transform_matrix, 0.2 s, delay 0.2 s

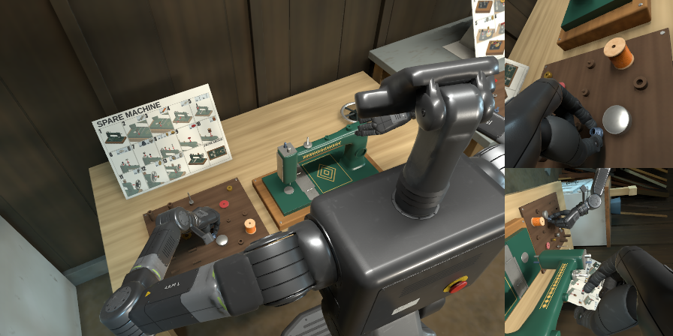R 399 -212 281, 66 32 -68, -27 95 18, 10, tips 15 29 124, 15 64 125, 6 43 75, -10 40 66, -22 39 59. L 415 286 23, 0 0 -100, -58 82 0, 2, tips 15 -34 124, 16 -57 126, 7 -45 65, -10 -42 58, -22 -41 53. Base. Camera -245 318 1036, 64 -18 -75, -36 -93 -8
right matrix: -0.702 -0.270 0.659 0.399 -0.063 0.945 0.321 -0.212 -0.709 0.184 -0.681 0.281; gripper: 0.010; thumb: 0.015 0.029 0.124; index: 0.015 0.064 0.125; middle: 0.006 0.043 0.075; ring: -0.010 0.040 0.066; little: -0.022 0.039 0.059
left matrix: -0.817 -0.577 -0.003 0.415 -0.577 0.817 -0.003 0.286 0.004 -0.001 -1.000 0.023; gripper: 0.002; thumb: 0.015 -0.034 0.124; index: 0.016 -0.057 0.126; middle: 0.007 -0.045 0.065; ring: -0.010 -0.042 0.058; little: -0.022 -0.041 0.053
base: 0.000 0.000 0.000

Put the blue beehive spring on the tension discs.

right matrix: -0.702 -0.270 0.659 0.399 -0.062 0.945 0.321 -0.212 -0.709 0.184 -0.681 0.281; thumb: 0.015 0.030 0.124; index: 0.015 0.065 0.126; ring: -0.010 0.040 0.065
left matrix: -0.817 -0.576 -0.002 0.415 -0.576 0.817 -0.003 0.284 0.004 -0.001 -1.000 0.031; gripper: 0.000; thumb: 0.016 -0.040 0.123; index: 0.017 -0.050 0.124; middle: 0.006 -0.044 0.065; ring: -0.010 -0.042 0.059; little: -0.021 -0.041 0.053
